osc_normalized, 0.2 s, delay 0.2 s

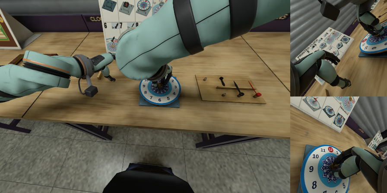R 510 -13 43, 0 0 -100, 75 -67 0, 21, tips 14 22 105, 20 55 106, 5 56 105. L 549 155 62, 36 -19 -91, -82 41 -41, 60, tips 13 -3 104, 18 -75 105, 4 -75 105. Base. Camera 274 11 324, 53 8 -84, 10 -99 -4

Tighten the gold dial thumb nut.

[0.001, 0.000, 0.003, -0.004, 0.001, 0.570, 0.21, 0.000, 0.000, 0.000, 0.000, 0.000, 0.000, 0.000, 0.000, 0.000, 0.000, 0.000, 0.000, 0.000, 0.000, 0.000, -0.48, 0.000, 0.000, 0.000, 0.000, 0.000, 0.000, 0.000, 0.000, 0.000, 0.000, 0.000, 0.000]
